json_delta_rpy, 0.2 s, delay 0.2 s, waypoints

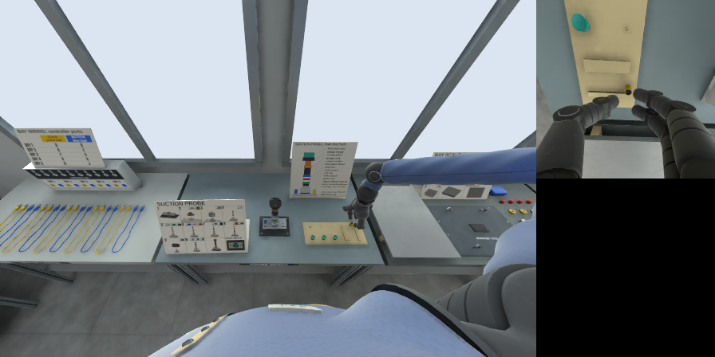R 527 -553 78, 0 -16 -99, 99 -16 2, 21, tips 0 -23 176, 15 21 178, -15 21 178. Base. Head -9 48. Camera 133 -22 949, 66 -10 -75, -16 -99 0

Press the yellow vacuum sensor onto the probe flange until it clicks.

{"arm": {"position": {"x": 0.1, "y": 0.3, "z": -36.7}, "rotation": {"roll": 0.3, "pitch": -0.9, "yaw": 2.4}, "grip": 0.08, "thumb": {"thumb_x": 0.0, "thumb_y": 4.5, "thumb_z": 0.0}, "index": {"index_x": 0.0, "index_y": -4.5, "index_z": 0.0}, "middle": {"middle_x": 0.0, "middle_y": -4.5, "middle_z": 0.0}}, "base": {"forward": 0.1, "left": 0.0, "turn_left": 0.1}}
